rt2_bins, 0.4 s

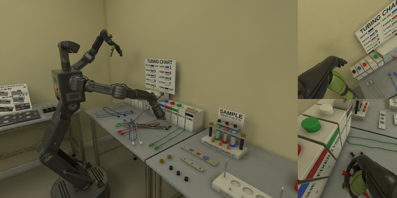R 598 -478 902, 44 38 -81, 0 -91 -43, 2, tips 18 34 106, 20 56 108, 7 45 62, -11 44 55, -22 42 50. L 517 104 1407, 0 0 -100, -100 0 0, 96, tips 15 12 123, 21 -106 124, 4 -106 125, -13 -107 122, -28 -104 102. Base. Camera -270 -1408 1445, 59 75 -28, 78 -62 -1

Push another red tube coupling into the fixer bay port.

0 129 128 127 128 128 128 255 128 128 128 128 128 128 128 128 128 128 128 128 128 128 128 128 128 128 128 128 128 0 128 128 128 128 128 128 128 128 128 128 128 128 128 128 128 128 128 128
